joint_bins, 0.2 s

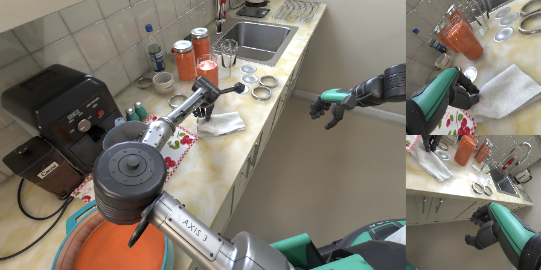R joints 89 56 -67 133 -117 89 -116, 439 -119 105, -1 0 -100, 99 14 -1, 36, tips 15 21 124, 21 72 125, 4 72 125, -13 73 122, -27 75 109. L joints 125 45 -123 92 79 -49 51, 629 208 54, 0 0 -100, -100 4 0, 2, tips 13 -33 125, 21 -49 125, 4 -52 126, -12 -47 122, -27 -49 109. Torso joints 227. Camera 99 322 576, 64 -11 -76, -25 -97 -7

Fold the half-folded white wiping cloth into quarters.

128 128 128 127 128 128 128 96 128 128 128 128 128 128 128 128 128 128 128 128 128 128 128 139 132 125 139 122 128 137 0 128 128 128 128 128 128 128 128 128 128 128 128 128 128 128 127
